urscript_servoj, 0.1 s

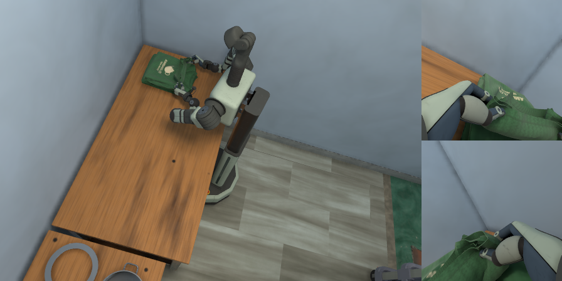R joints 47 60 50 77 -76 14 -16, 479 -366 99, 71 68 -18, 70 -71 7, 2, tips 14 29 105, 18 44 106, 3 42 107, -11 41 103. L joints 46 -6 47 72 -79 55 -45, 429 -157 100, 50 -85 -17, -85 -52 6, 0, tips 17 -29 105, 18 -42 105, 4 -38 105, -11 -39 102. Torso joints 833. Base. Camera -125 1000 1693, 9 -48 -87, -88 -45 16
servoj([0.8119, 1.0443, 0.8755, 1.3465, -1.3273, 0.2495, -0.2809]) # right
rq_move(249) # right
set_thumb([0.014, 0.029, 0.105]) # right
set_index([0.018, 0.044, 0.106]) # right
set_middle([0.003, 0.042, 0.107]) # right
set_ring([-0.011, 0.041, 0.103]) # right
servoj([0.7974, -0.1090, 0.8173, 1.2494, -1.3725, 0.9513, -0.7883]) # left
rq_move(255) # left
set_thumb([0.017, -0.029, 0.105]) # left
set_index([0.018, -0.042, 0.105]) # left
set_middle([0.004, -0.038, 0.105]) # left
set_ring([-0.011, -0.039, 0.102]) # left
set_torso([0.833])
set_base([0.000, 0.000, 0.0000])

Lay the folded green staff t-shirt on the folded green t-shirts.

servoj([0.7408, 1.0269, 0.9347, 1.2961, -1.3291, 0.2327, -0.2703]) # right
rq_move(255) # right
set_thumb([0.019, 0.072, 0.077]) # right
set_index([0.015, 0.016, 0.090]) # right
set_middle([0.005, 0.025, 0.097]) # right
set_ring([-0.010, 0.039, 0.102]) # right
servoj([0.7624, -0.1192, 0.8074, 1.1988, -1.3602, 0.9331, -0.7595]) # left
set_thumb([0.019, -0.071, 0.078]) # left
set_index([0.015, -0.017, 0.091]) # left
set_middle([0.005, -0.025, 0.097]) # left
set_ring([-0.011, -0.038, 0.102]) # left
set_base([0.000, 0.000, 0.0001])
